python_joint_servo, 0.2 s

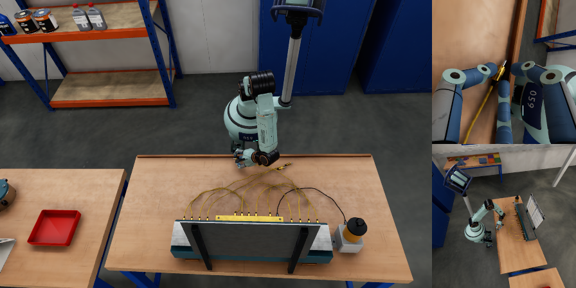R joints -11 33 119 144 -65 46, 284 -72 29, -44 -60 -66, -89 25 37, 21, tips 0 -19 147, 16 10 146, -16 9 147. Torso joints 280. Base. Camera 1204 -18 1310, -62 -11 -78, -6 99 -10
arm.servo_j([-0.186, 0.573, 2.083, 2.520, -1.137, 0.807])
arm.gripper.move(0.021)
arm.move_thumb(0.000, -0.019, 0.147)
arm.move_index(0.016, 0.010, 0.146)
arm.move_middle(-0.016, 0.009, 0.147)
torso.move(0.280)
base.move(0.000, 0.000, 0.000)

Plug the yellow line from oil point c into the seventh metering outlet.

arm.servo_j([-0.173, 0.544, 2.120, 2.530, -1.076, 0.804])
arm.gripper.move(0.022)
